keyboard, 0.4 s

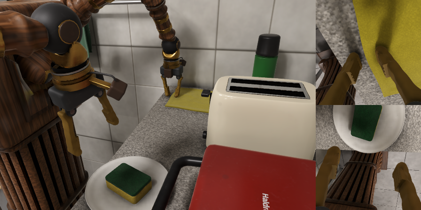R -140 255 394, 6 99 16, -60 16 -79, 85. L 44 413 926, 1 100 0, 92 -1 -40, 25. Camera 430, -2 45 89, 100 5 0

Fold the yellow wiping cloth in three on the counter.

L> d1 r1 x25
